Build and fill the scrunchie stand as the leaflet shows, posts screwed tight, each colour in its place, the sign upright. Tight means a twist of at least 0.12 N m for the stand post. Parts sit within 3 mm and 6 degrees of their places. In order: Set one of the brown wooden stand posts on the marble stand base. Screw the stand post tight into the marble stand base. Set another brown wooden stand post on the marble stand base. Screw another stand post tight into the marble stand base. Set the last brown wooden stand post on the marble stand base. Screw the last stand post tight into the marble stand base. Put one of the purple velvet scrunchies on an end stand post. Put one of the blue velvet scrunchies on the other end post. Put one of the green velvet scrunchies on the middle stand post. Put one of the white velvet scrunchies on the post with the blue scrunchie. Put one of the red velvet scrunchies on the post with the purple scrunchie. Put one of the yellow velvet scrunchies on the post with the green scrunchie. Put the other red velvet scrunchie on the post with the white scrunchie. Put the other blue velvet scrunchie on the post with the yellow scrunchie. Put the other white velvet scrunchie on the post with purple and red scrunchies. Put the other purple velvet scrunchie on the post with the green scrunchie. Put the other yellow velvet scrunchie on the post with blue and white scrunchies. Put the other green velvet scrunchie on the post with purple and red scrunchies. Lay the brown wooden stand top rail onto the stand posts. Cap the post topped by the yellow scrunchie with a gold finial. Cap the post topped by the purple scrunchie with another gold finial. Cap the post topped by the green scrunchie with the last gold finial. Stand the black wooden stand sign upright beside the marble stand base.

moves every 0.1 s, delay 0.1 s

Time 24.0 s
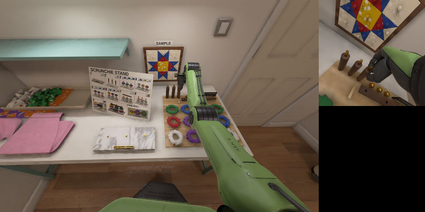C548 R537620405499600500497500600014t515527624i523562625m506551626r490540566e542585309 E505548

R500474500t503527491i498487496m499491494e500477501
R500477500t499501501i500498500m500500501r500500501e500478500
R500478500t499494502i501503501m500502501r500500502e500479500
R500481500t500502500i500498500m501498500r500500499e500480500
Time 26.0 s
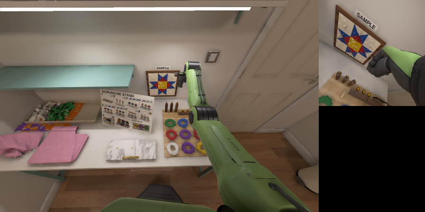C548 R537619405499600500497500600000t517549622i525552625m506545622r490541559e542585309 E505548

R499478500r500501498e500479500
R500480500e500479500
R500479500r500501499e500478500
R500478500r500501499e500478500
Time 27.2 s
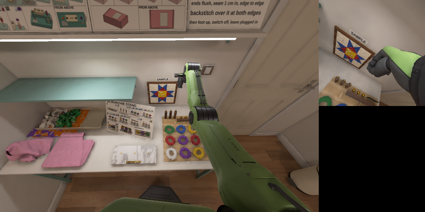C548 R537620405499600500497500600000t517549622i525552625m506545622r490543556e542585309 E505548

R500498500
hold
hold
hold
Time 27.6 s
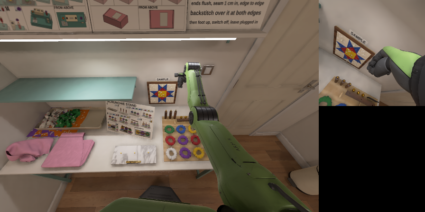C548 R537620405499600500497500600000t517549622i525552625m506545622r490543556e542585309 E505548

R499500499t500511494i497492496m499498498r500500501
R499500498t499492501i500506500m500514502r500498505
R500500497t498471503i501521501m501530504r500499505
R500499498t499466503i501526500m501530503r500497507
Rt498470503i500521500m500524502r500499506
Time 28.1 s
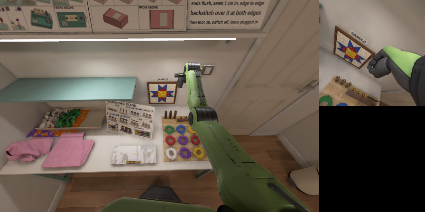C548 R537620404499600500496500600014t516535624i525564626m507563625r490542560e542586308 E505548

Ri498511499m499511500r500499505
hold
hold
hold
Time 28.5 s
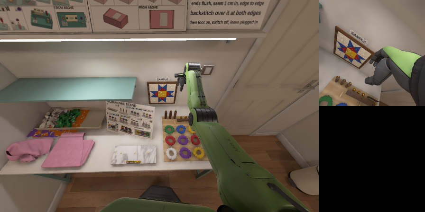C548 R537620404499600500496500600052t515514625i524580625m506580626r490540566e542586308 E505548

hold
R500502499
R500506499e500506499
R500511500e500510500
R500514500e500514500
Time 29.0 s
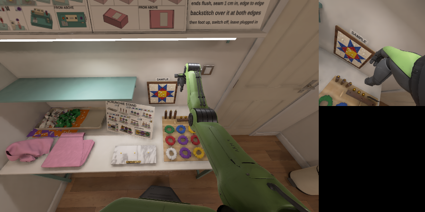C548 R537621404499600500496500600052t515513625i523580625m506580626r490540566e542588308 E505548

R500517500e500517500
R500521500e500519500
R500524500e500521500
R500522500e500521500
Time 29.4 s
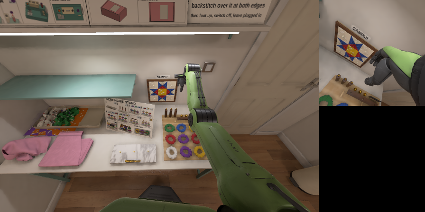C548 R537622404499600500496500600052t515513625i523580625m506580626r490540566e542588308 E505548

R499521500e500521500
R499520500e500520500
R499519500e500519500
R500519500e500519500
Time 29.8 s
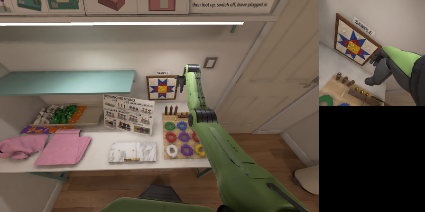C548 R537622404499600500496500600052t515513625i523580625m506580626r490540566e542588308 E505548

R500519500e500519500
R500518500e500519500
R500518500e500519500
R500518500e500519500
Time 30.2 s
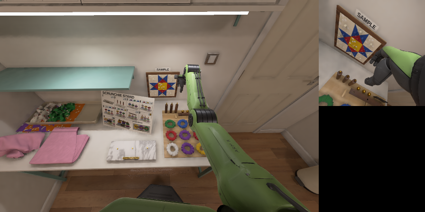C548 R537622404499600500496500600052t515513625i523580625m506580626r490540566e542588308 E505548

R500519500e500519500
R500519500e500520500
R500521500e500521500
R500521500e500521500
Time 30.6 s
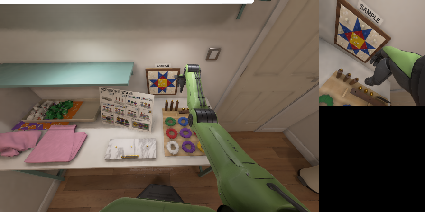C548 R537622404499600500496500600052t515513625i523580625m506580626r490540566e542588308 E505548

R500520500e500520500
R500519500e500520500
R500521500e500521500
R500521500e500521500
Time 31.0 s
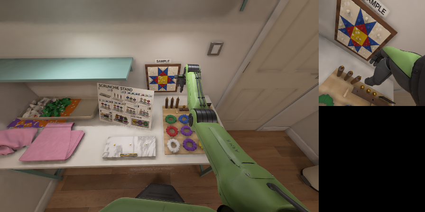C548 R537622404499600500496500600052t515513625i523580625m506580626r490540566e542588308 E505548

R500521500e500521500
R499520500e500521500
R499520500e500521500
R499522500e500522500
